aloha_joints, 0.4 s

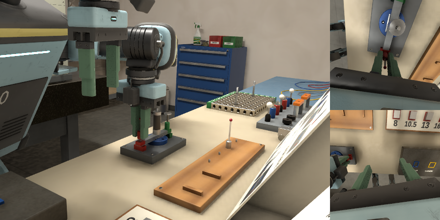R joints 137 34 -81 108 -70 103 -103, 440 -131 212, 0 0 -100, 0 -100 0, 70. L joints 116 24 -82 110 89 -98 -20, 436 59 65, 0 0 -100, 96 -28 0, 13. Torso joints 376. Camera 696 -588 310, -29 92 -26, 95 31 4
[2.022, 0.418, -1.425, 1.928, 1.560, -1.707, -0.350, 0.12, 2.394, 0.597, -1.414, 1.882, -1.217, 1.795, -1.792, 0.64, 0.376]

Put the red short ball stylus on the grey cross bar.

[2.017, 0.419, -1.428, 1.929, 1.554, -1.703, -0.350, 0.08, 2.394, 0.597, -1.414, 1.882, -1.217, 1.795, -1.792, 0.64, 0.376]
